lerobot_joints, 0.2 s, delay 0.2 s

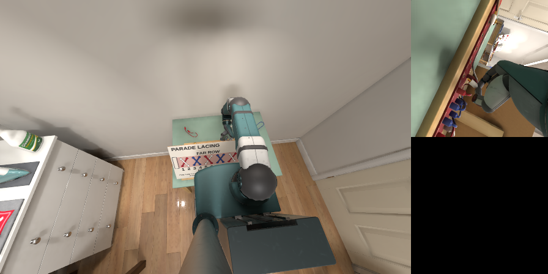R joints 5 93 58 99 106, 392 1 63, -64 63 -43, -70 -71 -1, 0, tips 18 38 107, 19 51 108, 7 45 63. Torso joints 833. Base. Head -6 63. Camera 3 167 965, 45 -4 -89, -10 -100 0
{"j1.pos": 4.7, "j2.pos": 93.4, "j3.pos": 57.6, "j4.pos": 98.6, "j5.pos": 105.7, "grip.pos": 0, "thumb_x.pos": 17.9, "thumb_y.pos": 38.5, "thumb_z.pos": 106.7, "index_x.pos": 19.2, "index_y.pos": 51.4, "index_z.pos": 107.8, "middle_x.pos": 6.7, "middle_y.pos": 45.2, "middle_z.pos": 62.8, "t1.pos": 833.4, "forward.pos": 0.0, "left.pos": 0.0, "turn_left.pos": 0.0, "pan.pos": -5.6, "tilt.pos": 63.1}

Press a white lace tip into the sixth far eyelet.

{"j1.pos": 5.2, "j2.pos": 93.5, "j3.pos": 57.7, "j4.pos": 98.3, "j5.pos": 105.7, "grip.pos": 0, "thumb_x.pos": 18.0, "thumb_y.pos": 46.1, "thumb_z.pos": 102.8, "index_x.pos": 20.1, "index_y.pos": 44.5, "index_z.pos": 103.8, "middle_x.pos": 6.6, "middle_y.pos": 45.2, "middle_z.pos": 62.7, "t1.pos": 833.4, "forward.pos": 0.0, "left.pos": 0.0, "turn_left.pos": 0.0, "pan.pos": -5.7, "tilt.pos": 63.1}
